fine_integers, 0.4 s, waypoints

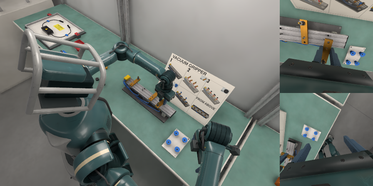R 386 -350 276, 0 0 -100, -55 -83 0, 110. L 480 -1 136, -1 -1 -100, 22 -98 0, 23. Base. Camera 97 -398 923, 30 53 -80, 87 -49 0
38643,-35014,27626,30076,-9067,65,11000,48009,-107,13644,31185,3432,-131,2320,0,0,0

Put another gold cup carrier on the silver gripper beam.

38634,-35014,27627,30081,-9067,60,11000,48728,-192,11762,31008,4599,-32,18,0,-2,0
